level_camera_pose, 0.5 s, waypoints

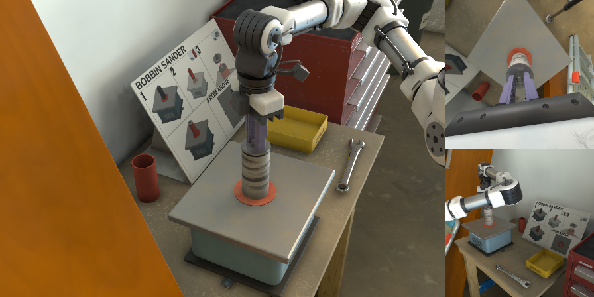R 48 592 794, 0 100 0, 49 0 -87, 18. Base. Camera 877, -2 61 79, 100 3 0
R512648449500600500549500413018 B500500500

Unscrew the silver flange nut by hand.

R512648449500600500600500504000
